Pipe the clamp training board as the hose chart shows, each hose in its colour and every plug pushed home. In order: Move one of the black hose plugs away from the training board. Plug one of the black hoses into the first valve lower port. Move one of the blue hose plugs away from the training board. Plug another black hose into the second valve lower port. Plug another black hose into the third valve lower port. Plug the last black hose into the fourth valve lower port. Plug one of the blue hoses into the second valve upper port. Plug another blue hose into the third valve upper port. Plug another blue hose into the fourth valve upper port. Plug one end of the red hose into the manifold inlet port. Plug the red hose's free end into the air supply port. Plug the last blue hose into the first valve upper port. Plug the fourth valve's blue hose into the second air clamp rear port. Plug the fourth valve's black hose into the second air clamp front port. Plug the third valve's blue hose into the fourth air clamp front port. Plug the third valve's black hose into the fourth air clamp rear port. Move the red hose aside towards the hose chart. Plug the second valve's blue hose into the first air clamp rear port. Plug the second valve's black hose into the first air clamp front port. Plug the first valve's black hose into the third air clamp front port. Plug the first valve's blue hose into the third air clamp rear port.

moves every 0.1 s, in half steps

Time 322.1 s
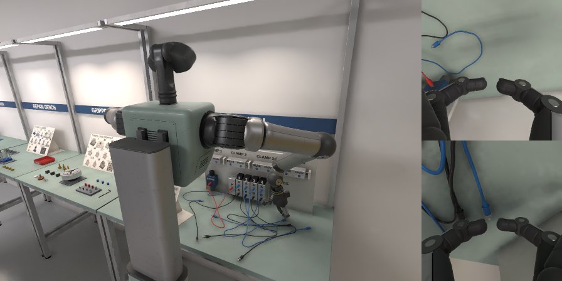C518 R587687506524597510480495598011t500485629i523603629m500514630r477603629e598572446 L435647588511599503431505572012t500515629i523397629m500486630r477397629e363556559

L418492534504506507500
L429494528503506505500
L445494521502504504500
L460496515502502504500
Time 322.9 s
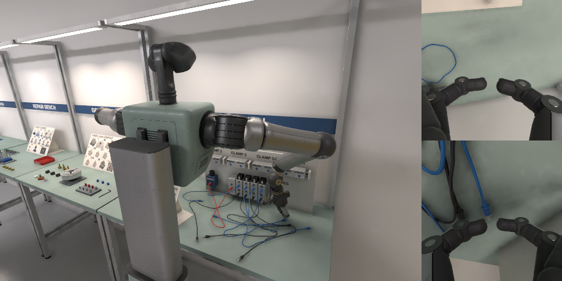C518 R587687506524597510480494598011t500485629i523603629m500514630r477603629e598572446 L417645597507600505434500575012t500515629i523397629m500486630r477397629e355554552

hold
hold
hold
R503500496 L503498496
hold
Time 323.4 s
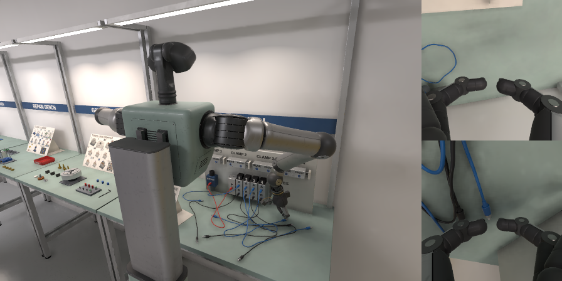C518 R588687506524597510480494598011t500485629i523603629m500514630r477603629e598572446 L417645596507600505434500575012t500515629i523397629m500486630r477397629e355554553

hold
hold
R496508493500492500500
R492518490500486500500
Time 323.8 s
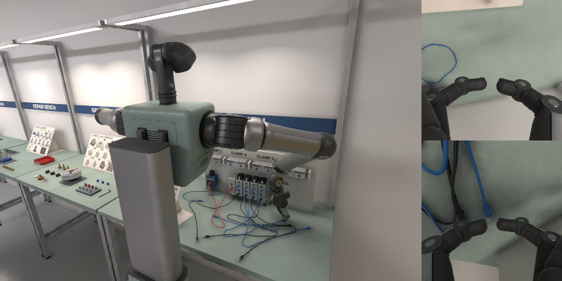C518 R587689505524597511476495597011t500485629i523603629m500514630r477603629e598572446 L417645596507600505434500575012t500515629i523397629m500486630r477397629e355554553

R494526490500484500500
R495532491500486500500
R497528495500492500500
R496520497
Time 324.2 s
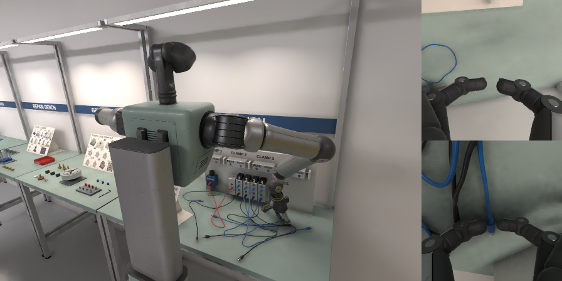C518 R586695504523597513469495595011t500485629i523603629m500514630r477603629e597575445 L417645596507600505434500575012t500515629i523397629m500486630r477397629e355554553

R499516498
R499512498
R499508498
Rt500502502m500497501 L501498497
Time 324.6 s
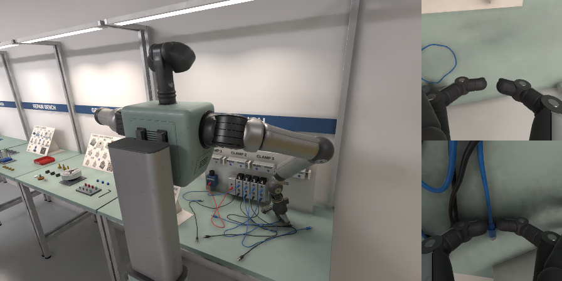C518 R586696504523596513469495595010t500486627i523603629m500514630r477603629e597576446 L417645596507600505434500575012t500515629i523397629m500486630r477397629e355554553

Rt500503502m500496501
Rm500496501
Rt500503502m500496501
Rt500498502m500496501
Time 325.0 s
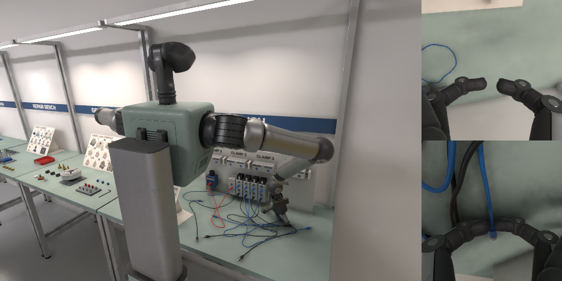C518 R586696505523597513469495595003t500489628i523603629m500509630r477603629e597576446 L417645596507600505434500575012t500515629i523397629m500486630r477397629e355554553

Rt500500501i500499501m500497499r500500501
Rt500505497i500495504m500490494r500496504
Rt500510495i500494505m500484489r500494505
Rt500511495i500494505m500484489r500492506
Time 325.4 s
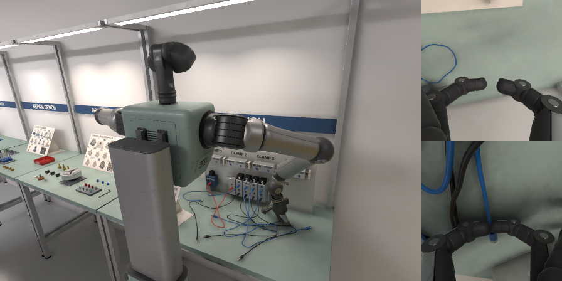C518 R586697505522597513469495595000t500492626i523602630m500503627r477598633e597576446 L417645596507600505434500575012t500515629i523397629m500486630r477397629e355554553

Ri500494505m500486491r500493505
Rt500509496r500493505
Ri500494505r500493504
Ri500494505m500486491r500493504
